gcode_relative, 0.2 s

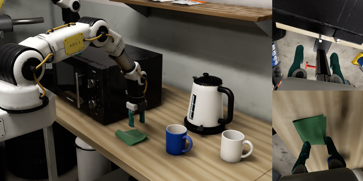R 553 -68 934, 1 0 -100, 100 -1 1, 40. L 467 255 1184, 0 0 -100, 0 -100 0, 72. Camera -245 -1017 1552, 60 71 -36, 77 -64 0

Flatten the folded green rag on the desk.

T1 G91 G1 X0.0 Y-0.3 Z13.6
